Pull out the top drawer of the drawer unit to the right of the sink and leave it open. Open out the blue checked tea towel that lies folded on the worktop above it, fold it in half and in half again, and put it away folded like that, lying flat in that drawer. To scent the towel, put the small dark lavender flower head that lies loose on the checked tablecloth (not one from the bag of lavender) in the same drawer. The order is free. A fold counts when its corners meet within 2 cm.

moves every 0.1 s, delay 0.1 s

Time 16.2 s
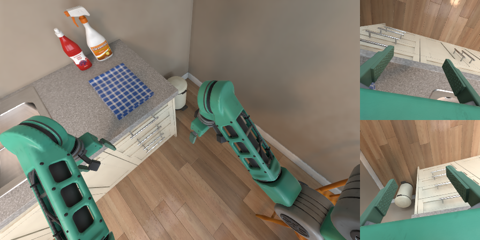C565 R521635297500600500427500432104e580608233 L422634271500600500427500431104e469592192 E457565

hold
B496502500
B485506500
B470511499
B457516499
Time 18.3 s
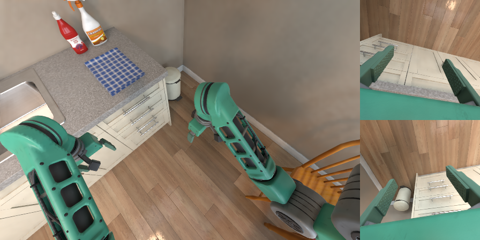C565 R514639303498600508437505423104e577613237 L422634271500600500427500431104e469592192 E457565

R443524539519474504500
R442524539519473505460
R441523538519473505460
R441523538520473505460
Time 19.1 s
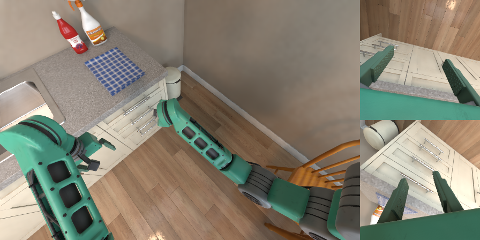C565 R467657333467583545500547412041e561625249 L422634271500600500427500431104e469591192 E457565

R444526534521474503500
R449529532524477501500
R453532532527479499500
R455535529528480498500e477495515
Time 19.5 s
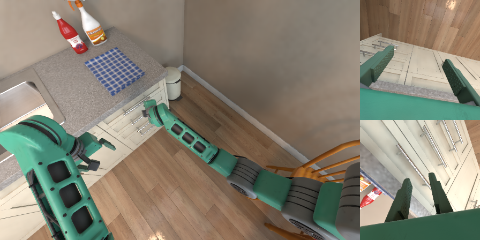C565 R445669347451567555525572435034e552626255 L422634271500600500427500431104e469591192 E457565

R458534527527482498500e473490519
R472523518519488499500e480492514
R488511507509494500500e492498506
R499501500e500500500
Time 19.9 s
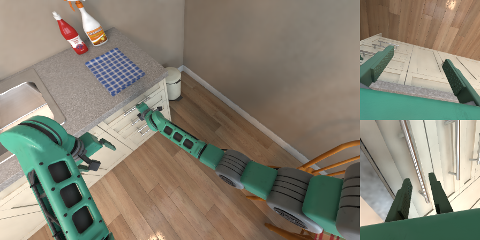C565 R433679354442553562536585461034e545624261 L422634271500600500427500431104e469592191 E457565

Re501500499
hold
R497502503
R491506507
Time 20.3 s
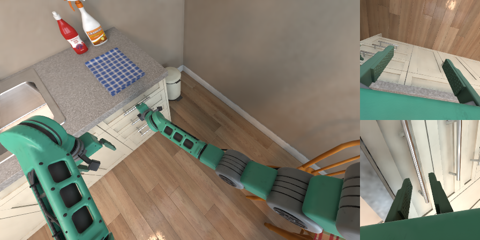C565 R434679355441553562536585462034e544624261 L422634271500600500427500431104e469592192 E457565

R486509511
R484509513
R485510513
R486511513
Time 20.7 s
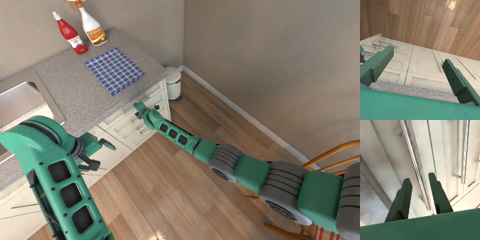C565 R428683359441553562536585462034e536619267 L422634271500600500427500431104e469592191 E457565

R488509511
R493504506
hold
hold
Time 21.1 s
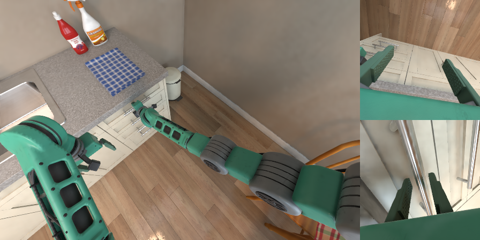C565 R424685362441553562536585462034e531615271 L422634271500600500427500431104e469592191 E457565

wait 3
R500500500500500500466
hold
R500500500
hold
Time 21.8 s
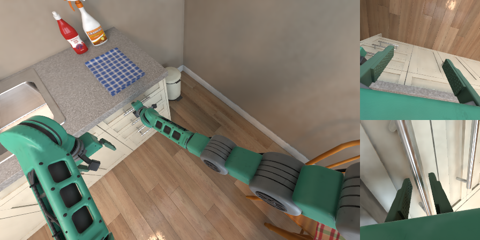C565 R424685362441553562536585462034e531615271 L422634271500600500427500431104e469592192 E457565

hold
hold
hold
hold
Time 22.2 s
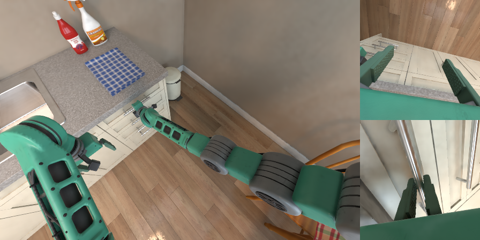C565 R425686362442553562536585462012e531615271 L422634271500600500427500431104e469592192 E457565

hold
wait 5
R499498501
hold
hold
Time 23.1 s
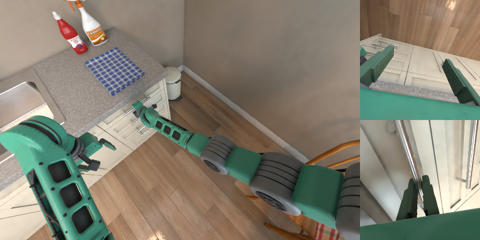C565 R424686362442553562536585461012e531615271 L422634271500600500427500431104e469592192 E457565

R506498494
R513498486
R523498475
R531498467
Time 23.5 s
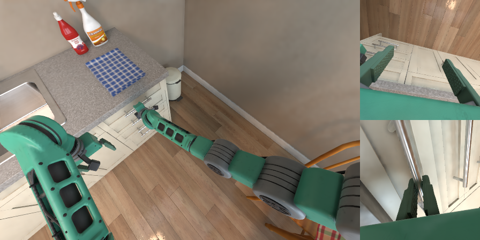C565 R429686358442553562536585461012e538621266 L421634271500600500427500431104e469592191 E457565

R537498460
R538499460
R538499460
R539499459
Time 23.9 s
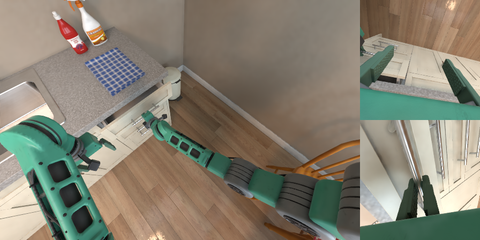C565 R445686341442553562536585461012e558630250 L422634271500600500427500431104e469592192 E457565

R539499458
R539499459
R539499459
R539499459
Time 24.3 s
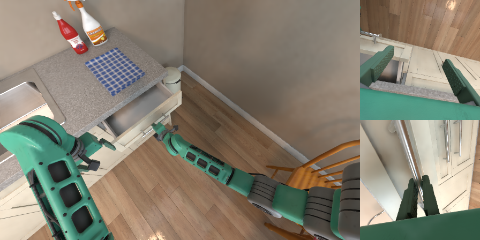C565 R461685324442553562536585461012e577632237 L422634271500600500427500431104e469592192 E457565

R539500458
R539500458
R539500458
R540500457
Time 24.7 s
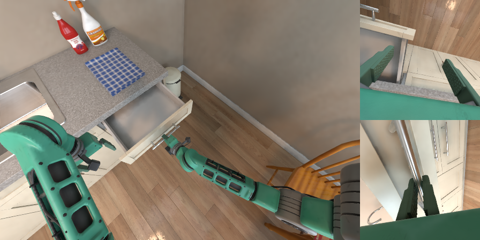C565 R477685307442553562536585462012e597629228 L422634271500600500427500431104e469592192 E457565

R540500457
R539500457
R536500461
R531500466
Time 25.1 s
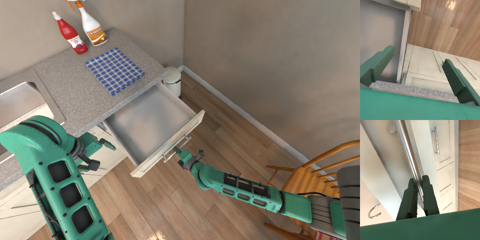C565 R493685290442552562536585462012e616621227 L422634271500600500427500431104e469592192 E457565

R525500472
R519500478
R511500487
R504500494
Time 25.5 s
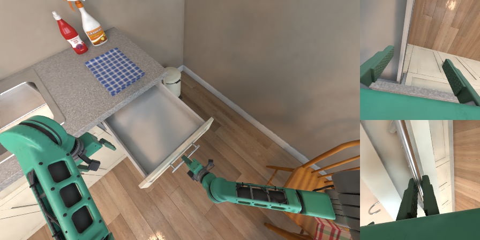C565 R501685281442553562536585462012e625616233 L422634271500600500427500431104e469592192 E457565

hold
hold
hold
R501500498500499500522
R501499497
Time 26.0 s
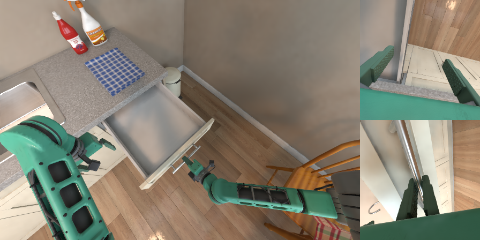C565 R502685281442553562536585462012e626616233 L422634271500600500427500431104e469592191 E457565

R502498497
R502498496
R503499497
R502500498
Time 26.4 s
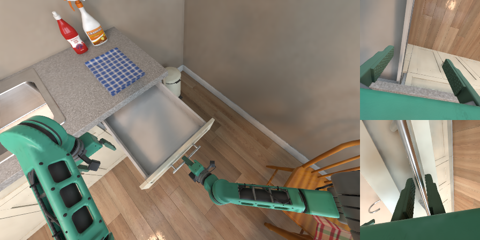C565 R502685280441553562536585462030e627616234 L422634271500600500427500431104e469592192 E457565

R502499499
R502499498
R503497497
R505495495
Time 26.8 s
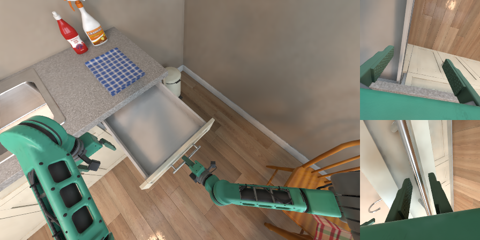C565 R503684279441553562536585462034e628615235 L422634271500600500427500431104e469592192 E457565

R510489490
R514482486498501500526
R513475488492505499500
R508472493485510499500
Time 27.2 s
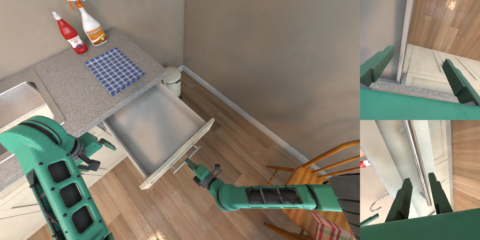C565 R508677274443556561536583457035e632610241 L422634271500600500427500431104e469592191 E457565

R503468497478514499500
R500465499474516499500
R496467503473517498500
R492471507474517498500
